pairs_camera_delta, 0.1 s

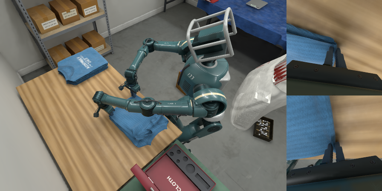R -70 -2 1320, 6 65 76, -73 -48 48, 10. L -219 122 1225, 19 53 83, -74 -48 47, 9. Base. Camera 1871, 0 -60 -80

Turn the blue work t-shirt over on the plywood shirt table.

R: position x=-4 y=-2 z=+4 rotation rx=+0.0 ry=-0.1 rz=+0.6 grip=-4 | L: position x=-3 y=-1 z=+5 rotation rx=+0.0 ry=+0.0 rz=+0.1 grip=-3 | base forward=+0 left=+0 turn_left=+0.0
